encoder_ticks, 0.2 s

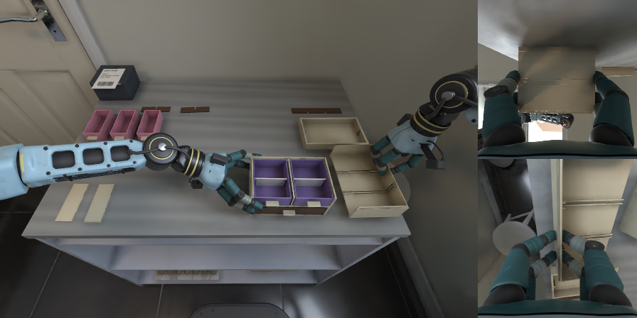R joints 80 75 -85 101 -88 84 116, 456 -361 63, 0 11 -99, 0 99 11, 0, tips 19 -7 130, 19 8 131, -19 8 131, -19 -7 130. L joints 76 46 -101 109 -47 26 20, 408 -35 61, -3 -88 -47, 100 -4 0, 104, tips 19 58 132, 19 -62 132, -19 -68 129, -19 65 131. Torso joints 621. Base. Head 0 53. Camera 128 -1 523, 60 0 -80, 0 -100 0
2960,2896,1083,3195,1048,3000,3366,0,19,-7,130,19,8,131,-19,8,131,-19,-7,130,2910,2570,894,3285,1517,2346,2271,104,19,58,132,19,-62,132,-19,-68,129,-19,65,131,621,0,0,2048,2047,2648

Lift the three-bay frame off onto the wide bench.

2943,2893,1076,3191,1040,2976,3364,0,19,9,122,19,-22,111,-19,-21,112,-19,16,117,2909,2569,895,3284,1517,2348,2269,89,19,38,135,19,-26,136,-19,-52,134,-19,44,136,621,0,0,2048,2047,2648
